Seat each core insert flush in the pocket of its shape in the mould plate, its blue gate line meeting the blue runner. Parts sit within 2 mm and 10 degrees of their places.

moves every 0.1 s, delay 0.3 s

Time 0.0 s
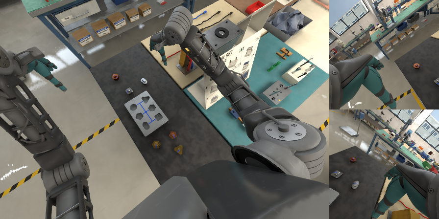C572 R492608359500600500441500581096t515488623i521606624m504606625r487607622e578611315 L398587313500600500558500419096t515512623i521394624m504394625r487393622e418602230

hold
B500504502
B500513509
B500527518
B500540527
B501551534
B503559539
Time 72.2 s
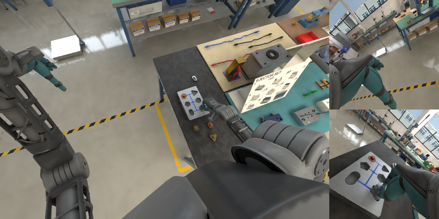C571 R574690320504600508466494594005t524533624i515562625m507545563r490543556e619619215 L398590314500600500559500419096t515512623i521394624m504394625r487393622e419606231

Rt495514496i503485495
Rt497513495i502486495
Rt498513496
Rt499513496i501487496
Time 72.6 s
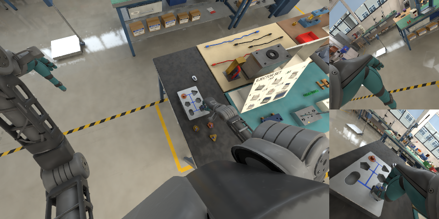C571 R574690320504600508466494594007t520532624i515563625m507545563r490543556e619619215 L398590314500600500559500419096t515512623i521394624m504394625r487393622e419606231

Rt500513496i502488496
Rt500512496
hold
Ri502489496
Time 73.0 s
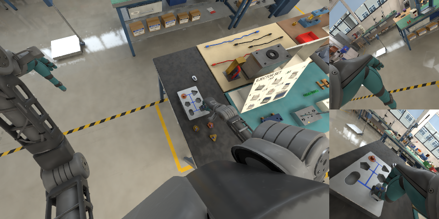C571 R574690320504600508466494594008t517531624i515562625m507545563r490543556e619619215 L398590314500600500559500419096t515512623i521394624m504394625r487393622e419606231

hold
R500499500499499500500t499512497i502489497
hold
R500500501498499501500
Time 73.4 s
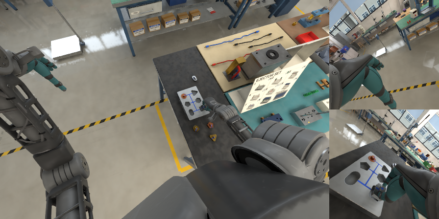C571 R574690320504600508466494594008t517531624i515563625m507545563r490543556e619619215 L398590314500600500559500419096t515512623i521394624m504394625r487393622e419606231

R500500501497499502500
R500500501496498503500
R500500501496497503500
R500500501496498502500
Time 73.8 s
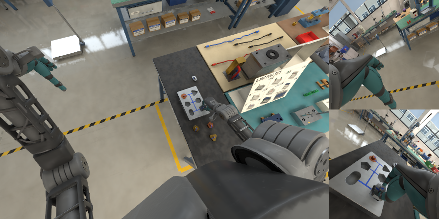C571 R573690320503600505464496593008t516531624i516563625m507545563r490543556e621618217 L398590314500600500559500419096t515512623i521394624m504394625r487393622e419606231

R500499501496498502500
R499499501497499502500
hold
R499499500500500501500
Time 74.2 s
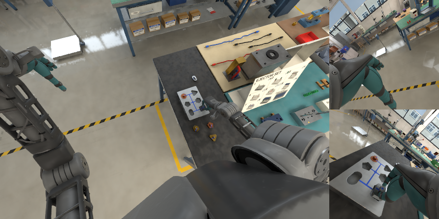C571 R573690320499600500462500592008t516531624i516563625m507545563r490543556e625616222 L398590314500600500559500419096t515512623i521394624m504394625r487393622e419606231

hold
hold
hold
hold
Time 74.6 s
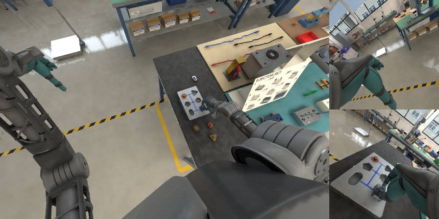C571 R573690320498600498461501592008t515531624i516563625m507545563r490543556e627616224 L398590314500600500559500419096t515512623i521394624m504394625r487393622e419606231

R500500500500501500500
R500500500501502500500
R499500499503504500500
R498499499503504500500
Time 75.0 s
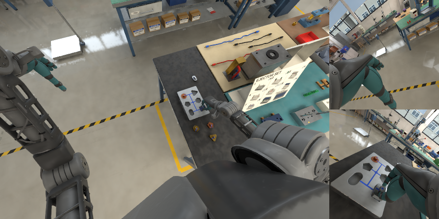C571 R573690320498600498461501592008t515531624i516563625m507545563r490543556e627615224 L398590314500600500559500419096t515512623i521394624m504394625r487393622e419606231

R498500499503504500500
R500501500
R500502499
R501502500
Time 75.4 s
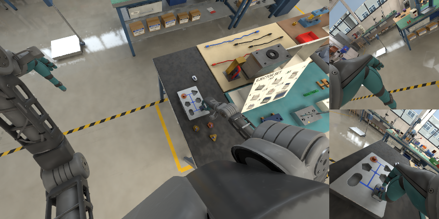C571 R573690320497600501465498594008t515531624i516563625m507545563r490543556e624617220 L398590314500600500559500419096t515512623i521394624m504394625r487393622e419606231

R500502500
R500502500
R500503500
R500503500500501500500
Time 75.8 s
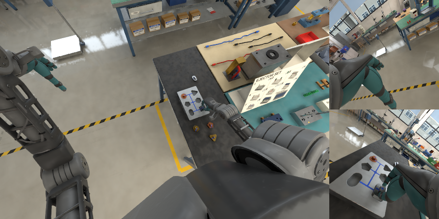C571 R573692319497600503467497594008t515531624i516563625m507545563r490543556e621618218 L398590314500600500559500419096t515512623i521394624m504394625r487393622e419606231

R500499500500500500500
R499499499
hold
hold
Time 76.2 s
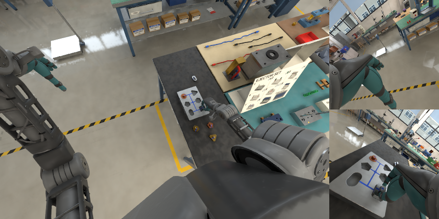C571 R573692320498600503467496594008t515531624i516563625m507545563r490543556e621619218 L398590314500600500559500419096t515512623i521394624m504394625r487393622e419606231

hold
hold
hold
hold
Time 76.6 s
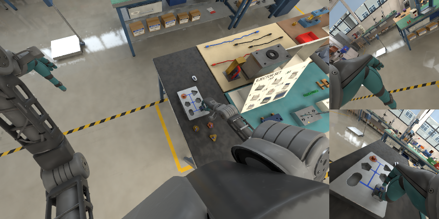C571 R573692320498600503467496594008t515531624i516563625m507545563r490543556e621619218 L398590314500600500559500419096t515512623i521394624m504394625r487393622e419606231

R500501499
R500502500
R500503500t502511497
R499503500
R500502501
R500502501
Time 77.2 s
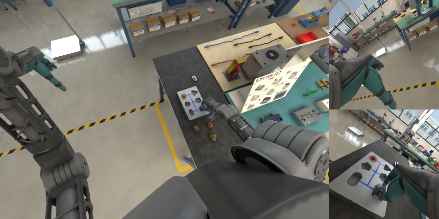C571 R573692319497600503467497594008t515531624i516563625m507545563r490543556e621619218 L398590314500600500559500419096t515512623i521394624m504394625r487393622e419606231

R500502501
R500502501
R500502500
R500502500
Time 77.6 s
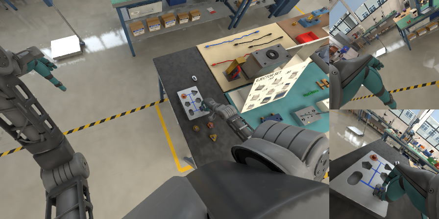C571 R573694320498600503467497594008t516531624i516563625m507545563r490543556e621619218 L398590314500600500559500419096t515512623i521394624m504394625r487393622e419606231

R500503501
hold
R500502500
R500502500
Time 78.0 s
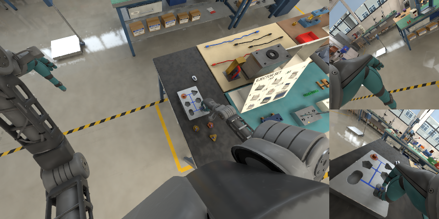C571 R573695320498600503467497594008t516531624i516563625m507545563r490543556e621620219 L398590314500600500559500419096t515512623i521394624m504394625r487393622e419606231

R500502500
R500502499
hold
hold
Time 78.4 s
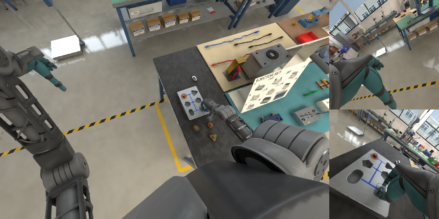C571 R573696320498600503467497594008t516531624i516563625m507545563r490543556e620620219 L398590314500600500559500419096t515512623i521394624m504394625r487393622e419606231

hold
hold
R500499500
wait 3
R500501500t501508498i501492498
Rt500502499i500498499
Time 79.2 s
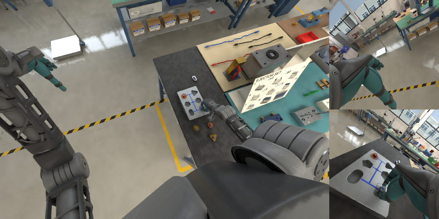C571 R573696320498600503467497594008t516531624i516563625m507545563r490543556e620620219 L398590314500600500559500419096t515512623i521394624m504394625r487393622e419606231

Rt500499500i500501500
Rt500497500i500503500
Rt500495500i500505500m500500501
Rt500491500i500508500m500499505r500498505
Rt500491500i500506500m500499506r500497506
Rt499492500m500500506r500498508
Rm499500506r500499506
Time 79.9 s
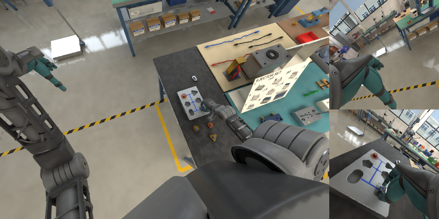C571 R573697320497600503467497594014t516527624i516567625m507545563r490543556e620620219 L398590314500600500559500419096t515512623i521394624m504394625r487393622e419606231

R500499500m499500505r500500504
R500497500
R500492500t500502500i499500500m500500502
R500488499t500503500
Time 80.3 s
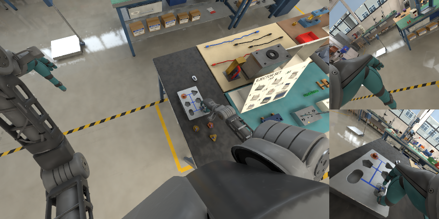C571 R573697320497600503467497594024t515519624i516572625m506544571r490540565e620620219 L398590314500600500559500419096t515512623i521394624m504394625r487393622e419606231

R500487500
R499487501i500499500
hold
R500497500
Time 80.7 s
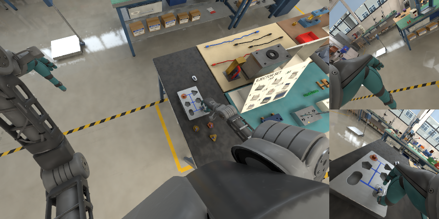C571 R573694320498600503467497594023t515520624i515573625m506543574r490540566e621619218 L398590314500600500559500419096t515512623i521394624m504394625r487393622e419606231

hold
hold
R501501498500501500500
R502502495i500499500
R504501491t500504500i500495499m500500499
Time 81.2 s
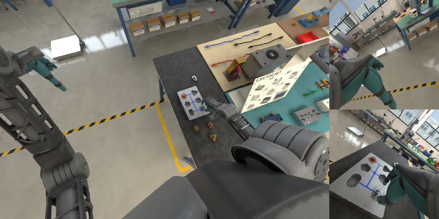C571 R573690320498600503467497594022t515521624i515572625m506543574r490540566e622618218 L398590314500600500559500419096t515512623i521394624m504394625r487393622e419606231

R506500487499501499500t500499500i500499500m500500501
R508500482t500504499i500495499m500501500
R508501478499502499500t500500501i500501500m500500501
R509502476499502499500i500501500
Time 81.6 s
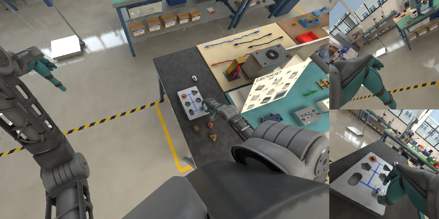C571 R574691318498600503468497595021t515522624i515571625m506543574r490540566e622617216 L398590314500600500559500419096t515512623i521394624m504394625r487393622e419606231

R509502476498502499500t500499501
R510502476499502499500
R510503476499502500500
R509504476499502500500e486488476
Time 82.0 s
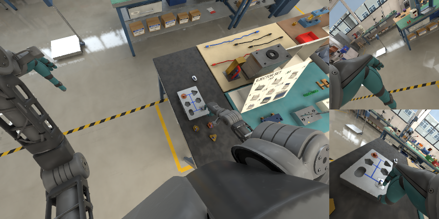C571 R577691309499600501470499595019t515523625i515570625m506543574r490540566e620612208 L398590314500600500559500419096t515512623i521394624m504394625r487393622e419606231

R509504477500502500500e470495469
R508505476500503500500e458498466
R509506477e457499470
R508506483500502500500e467499480
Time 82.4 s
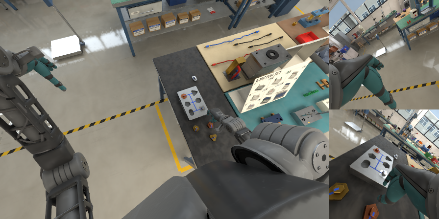C571 R581692299500600500473500596019t515523625i515571625m506543574r490540566e618605200 L399590314500600500559500419096t515512623i521394624m504394625r487393622e419606231

R506506489e481499489
R503505493e491499495
R501504496
hold
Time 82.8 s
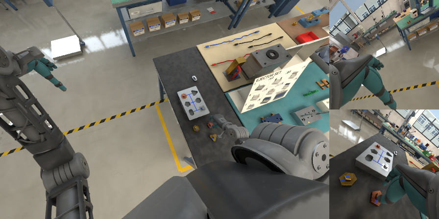C571 R585694290500600500476500597019t515523625i515571625m506543574r490540566e602605188 L398590314500600500559500419096t515512623i521394624m504394625r487393622e419606231

hold
hold
R501500500
R501501499
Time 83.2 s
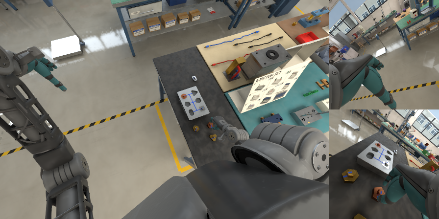C572 R582694289500600500477500597019t515523625i515571625m506543574r490540566e595603187 L395588316500600500558500419096t515512623i521394624m504394625r487393622e416604232

R501502499
R501504499
R501505500t500501499i500499500
R501506500e505501503
R501506500t500501500e507501504
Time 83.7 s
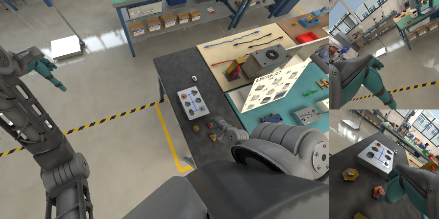C572 R583695289500600500477500597019t515523625i515571625m506543574r490540566e596603188 L395588316500600500558500419096t515512623i521394624m504394625r487393622e416604233

R501506500t500504500i500498500m500500499e507500503
R500506500t500501500i500499500m500501500e506501504
R500505500t500503500i500498500e505500503
Rt500499500i499500500m500500501e504500502
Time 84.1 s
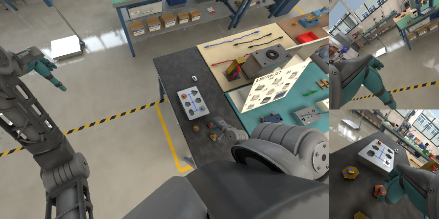C571 R586699288500600500477500597018t515524624i515570625m506543574r490540566e601605188 L398590314500600500559500419096t515512623i521394624m504394625r487393622e419606231

R500501500
hold
Rt500503500i500497500
Rt500504500i500496500
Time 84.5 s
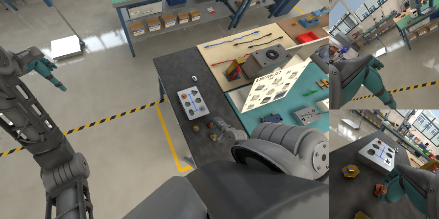C571 R586701288500600500477500597015t515526624i515569625m506544574r490540566e604605189 L398590314500600500559500419096t515512623i521394624m504394625r487393622e419606231

Rt500504500i500496500
Rt500504500i500496500
Rt500504500i500496500
Ri501495500
Rt500504500i500501500
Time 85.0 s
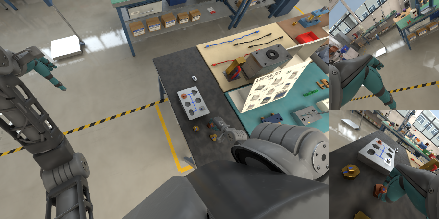C571 R586701288500600500477500597012t515528624i515567625m506543575r490540566e604605189 L398590314500600500559500419096t515512623i521394624m504394625r487393622e419606231

Rt500504500i500501500
Rt499500500i500499500
Rt500503499i501493499m500500499
Rt500507497i501489497m500500497r500500497
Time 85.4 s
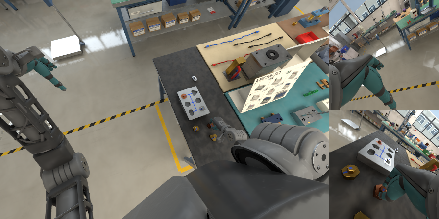C571 R586701288500600500477500597006t515533624i515564626m506543575r490540566e604605189 L398590314500600500559500419096t515512623i521394624m504394625r487393622e419606231

Rt501511496i502488496
Rm500500497r500500497
Rt501511497m500500497r500500497
Rm500500497
Rm500500497r500500497
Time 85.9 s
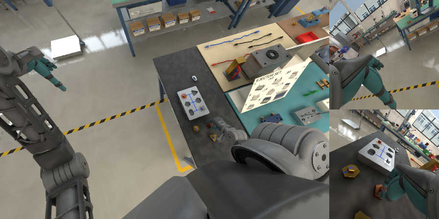C571 R586701288500600500477500597004t515533624i516562625m506544572r490540563e604605189 L398590314500600500559500419096t515512623i521394624m504394625r487393622e419606231

Rm500500497r500501497
hold
Rm500500497r500501498
hold
Rm500500497r500501498
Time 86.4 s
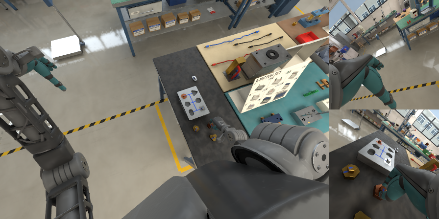C571 R586701288500600500477500597004t515534624i516562625m506544568r490540559e604605189 L398590314500600500559500419096t515512623i521394624m504394625r487393622e419606231

hold
R500499500
R500498499m500501499r500501499
R500495499e493499496
R499493500e491500495
R498491502500498500500e493500497
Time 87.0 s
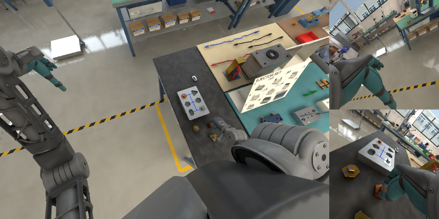C571 R586701288500600500477500597004t515534624i516562625m507544564r490542556e604605189 L398590314500600500559500419096t515512623i521394624m504394625r487393622e419606231

R498490503500497500500e497499498
R499491503500497500500e499499499
R499493502500498500500e499500499
R499495501500498500500e500499499
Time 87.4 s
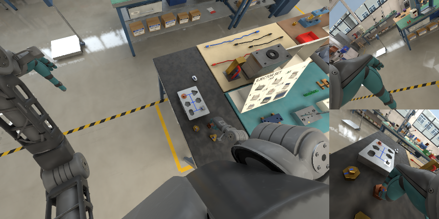C571 R586699287500600500476500597005t515534624i516562625m507545563r490543555e601605187 L398590314500600500559500419096t515512623i521394624m504394625r487393622e419605231

R499497501
R500498501
hold
Rt502511497
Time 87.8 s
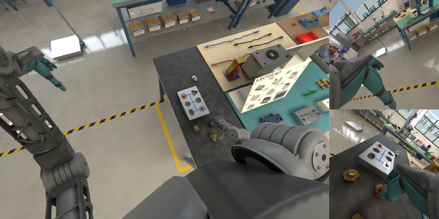C571 R585696288500600500472500596005t515534624i516562625m507545563r490543555e601605187 L398590314500600500559500419096t515512623i521394624m504394625r487393622e419606231

R500499500
hold
hold
R499498500500499500500
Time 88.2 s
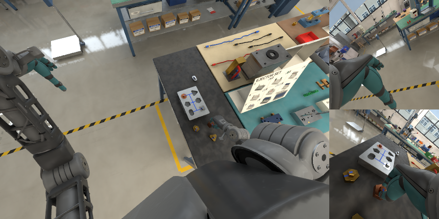C571 R585695289500600500472500596005t515534624i516562625m507545563r490543555e601605187 L398590314500600500559500419096t515512623i521394624m504394625r487393622e419606231

R498497501500498500500
R497495503500495500500e503501502
R495493505500493500500e505501503
R493492506501491500500e509501506
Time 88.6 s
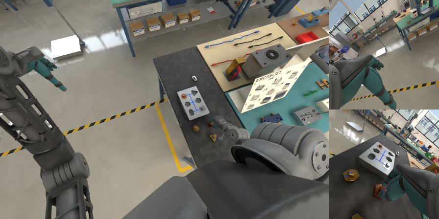C571 R585695289500600500471500596005t516534624i516562625m507545563r490543555e601605187 L398590314500600500559500419096t515512623i521394624m504394625r487393622e419606231

R491491507500489500500e515500509
R489490508500487500500e520500512
R488489509500485500500e523500516
R488490510500485500500e525501519
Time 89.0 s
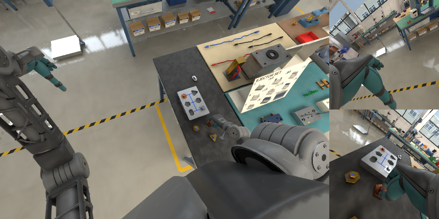C571 R583693290500600500462500593005t516534624i516562625m507545563r490543555e603605189 L398590314500600500559500419096t515512623i521394624m504394625r487393622e419606231

R488491511500485500500
R487494511500485500500
R486497512500485500500
R486499512500486500500
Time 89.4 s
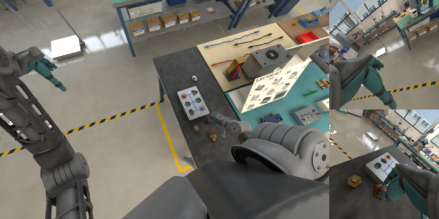C572 R576688294500600500447500585005t516534624i516562625m507545563r490543555e609603196 L395588316500600500558500419096t515512623i521394624m504394625r487393622e416604233

R486499512500486501500
R486499511500485501500e511510525
R486499511500485500500e503516522
R485499511500485500500e504515524
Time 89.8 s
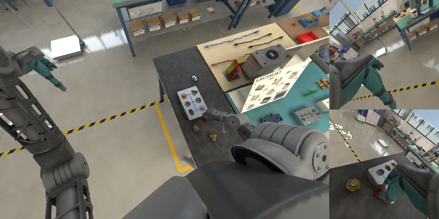C571 R573688299501600500428500569005t516534624i516562625m507545563r490543555e622607206 L398590314500600500559500419096t515512623i521394624m504394625r487393622e419606231

R485498512500485500500e509510529
R486498513500486500500e511507533
R486499512500486500500e510506534
R486500511500485500500e508506534
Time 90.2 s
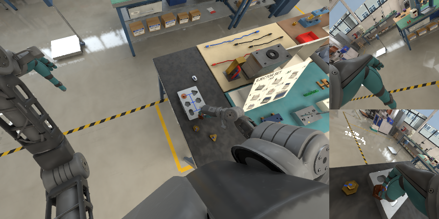C571 R566688303500600500414500552005t516534624i516562625m507545563r490543555e626612216 L398590314500600500559500419096t515512623i521394624m504394625r487393622e419606231

R487499512500485500500
R487499515500485501500
R487500517500485500500
R488500517500486500500
